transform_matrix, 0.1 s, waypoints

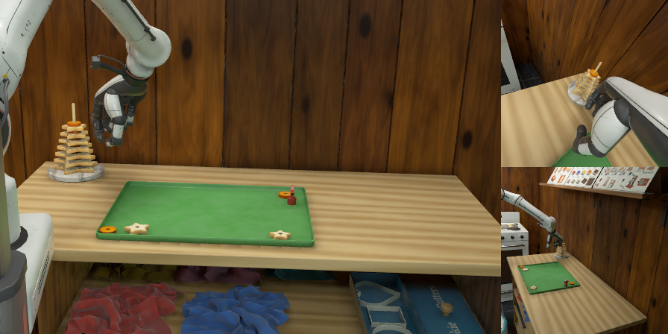R 692 -179 123, -12 15 -98, 93 37 -5, 26, tips 23 33 155, 23 100 157, 9 62 105, -14 57 94, -30 55 84. Base. Camera -947 -254 573, 94 -17 -29, -17 -99 3
matrix: -0.357 0.927 -0.118 0.692 0.916 0.372 0.150 -0.179 0.183 -0.055 -0.982 0.123; gripper: 0.026; thumb: 0.023 0.033 0.155; index: 0.023 0.100 0.157; middle: 0.009 0.062 0.105; ring: -0.014 0.057 0.094; little: -0.030 0.055 0.084
base: 0.000 0.000 0.000

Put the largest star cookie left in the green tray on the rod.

matrix: -0.539 0.830 -0.143 0.621 0.821 0.556 0.132 -0.200 0.189 -0.046 -0.981 0.100; gripper: 0.027; middle: 0.009 0.062 0.104; ring: -0.014 0.058 0.093
base: 0.001 0.000 0.000
